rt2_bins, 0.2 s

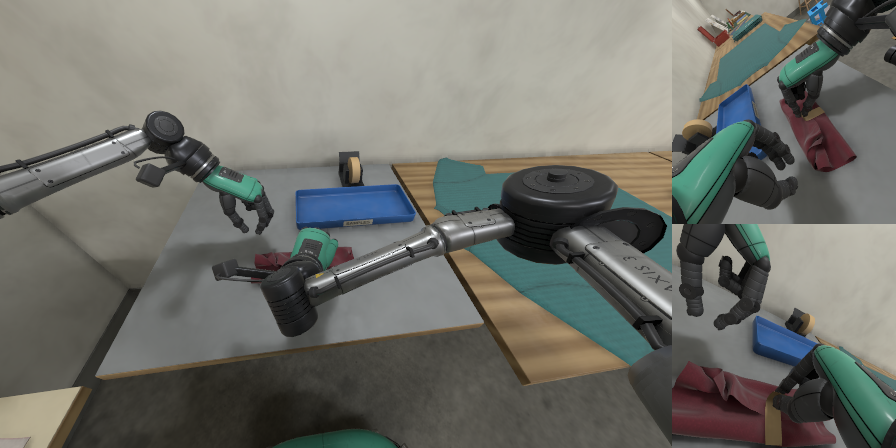R 486 1 37, 40 0 -92, 87 -32 37, 0, tips 14 40 125, 16 52 126, 6 45 63, -10 43 56, -22 42 51. L 544 119 83, -9 0 -100, 1 100 0, 14, tips 15 -32 124, 23 -61 125, 6 -62 125, -10 -40 66, -22 -39 59. Base. Camera 177 -11 431, 71 -11 -69, -12 -99 3

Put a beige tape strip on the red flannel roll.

0 127 127 125 128 128 128 255 128 128 128 128 128 128 128 128 128 128 128 128 128 128 128 128 128 128 128 128 128 216 128 128 128 128 128 128 128 128 128 128 128 128 128 128 128 128 128 128
